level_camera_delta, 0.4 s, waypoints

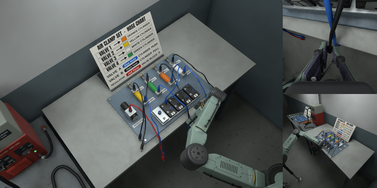R 213 1385 594, -42 89 -18, 57 41 71, 13. Base. Camera 2236, -4 87 49, 100 5 0

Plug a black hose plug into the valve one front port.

R500500500500500500487
